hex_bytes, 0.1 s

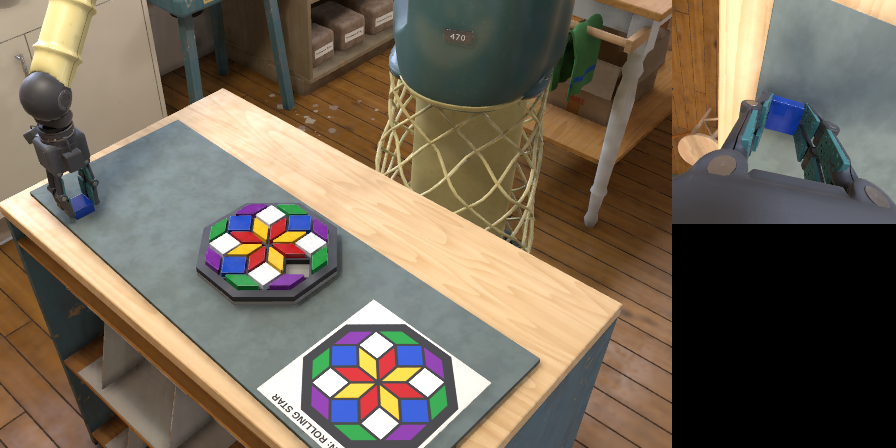R -513 945 1153, 0 100 0, 72 0 70, 40. Base. Camera 987, -1 66 75, 100 1 0

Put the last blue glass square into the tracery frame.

7FE8027EA800800800B31800800800
